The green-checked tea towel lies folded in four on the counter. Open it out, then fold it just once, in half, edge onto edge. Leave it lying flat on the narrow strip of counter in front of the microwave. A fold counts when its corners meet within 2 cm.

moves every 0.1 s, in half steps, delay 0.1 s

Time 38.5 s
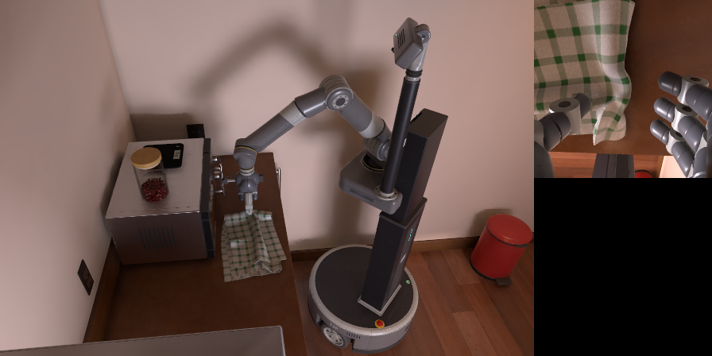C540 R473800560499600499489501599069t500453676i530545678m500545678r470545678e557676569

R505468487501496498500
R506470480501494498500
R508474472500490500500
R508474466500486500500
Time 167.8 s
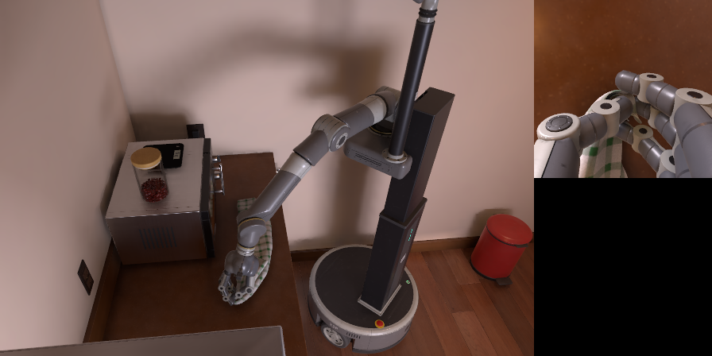C540 R464804447476591465403480515000t500498672i530501674m500519680r470500673e548693526

R492514489
R496508491497502501500
hold
hold
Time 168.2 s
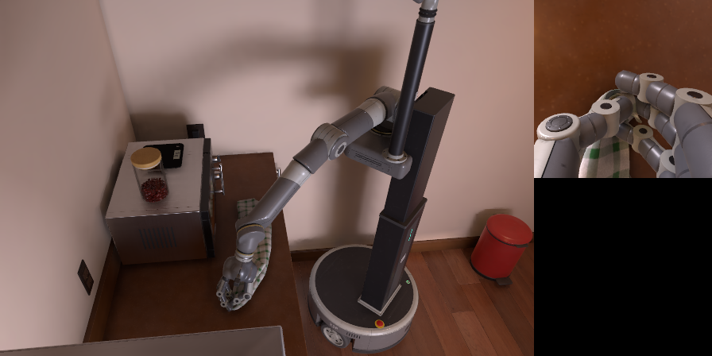C540 R462808444475590464403480518000t500498672i530501674m500519680r470500673e547700526

hold
hold
R498498499t500510495r500501501
Rt500502499i500504502m500486495r500505502
R500498500t500485503i500517504m500498497r500517504
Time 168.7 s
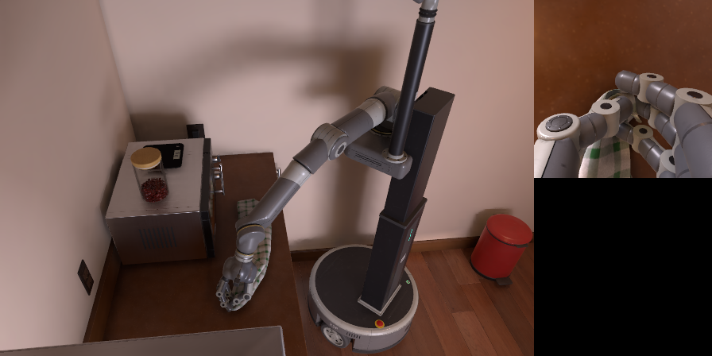C540 R462808444475590464404480518000t500498672i530501674m500519680r470500674e547700526

R500498500t500486504i500512504m500494498r500512504
R500496500t500477504i500517503m500504498r500517503
R500498500t500487502i500505501m500501499r500505501
R500498500t500486501i500511500m500510500r500511500
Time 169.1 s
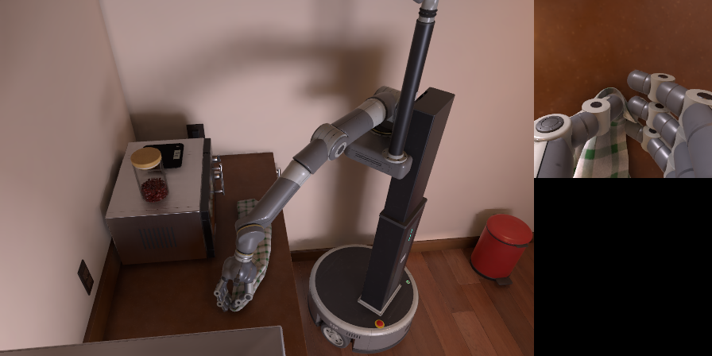C540 R461808444475590464404480518007t500485675i530515678m500516678r470514678e547700526

R500498500t500484500i500516500m500515500r500516500
Rt500485500i500517500m500516500r500517500
R500498500
Ri500505500
